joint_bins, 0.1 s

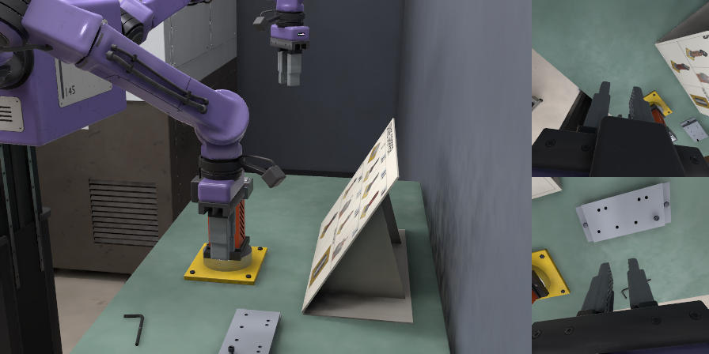R joints 122 41 36 102 93 67 21, 502 -244 159, -1 0 -100, 7 -100 0, 22. L joints 147 65 40 109 78 106 -134, 459 338 331, 0 0 -100, 72 -69 0, 28. Torso joints 824. Base. Camera 838 -1147 593, -27 91 -31, 96 28 0

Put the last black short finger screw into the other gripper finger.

118 128 129 114 131 125 115 61 128 128 128 128 128 128 128 76 128 128 128 128
